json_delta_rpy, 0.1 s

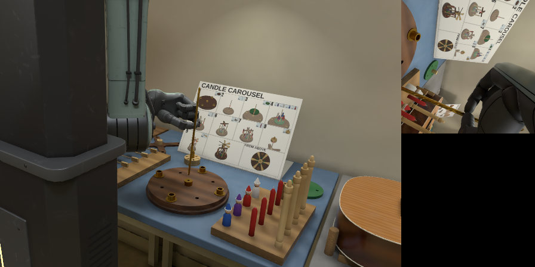R 411 24 222, -14 -96 -23, 99 -14 -1, 0, tips 22 43 129, 25 63 131, 8 54 76, -14 51 67. Base. Camera -398 -414 527, 84 44 -34, 48 -87 7

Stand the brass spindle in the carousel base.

{"arm": {"position": {"x": 0.3, "y": 0.2, "z": -5.2}}}
